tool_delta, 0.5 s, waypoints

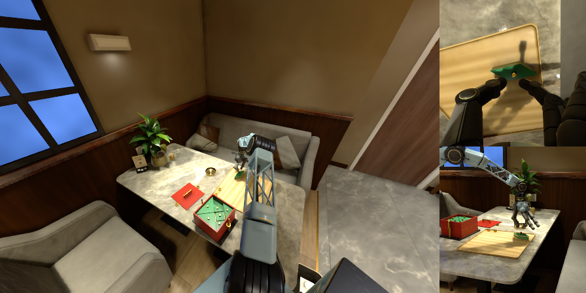R 182 897 1007, 0 100 0, 73 0 68, 24, tips 0 -25 176, 30 124 157, 0 23 178, -30 121 160. Base. Camera 1002, 0 55 84, 100 0 0

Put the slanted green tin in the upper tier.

R500503512500500500495t500503499i500499501m500495499r500503498 B500500500
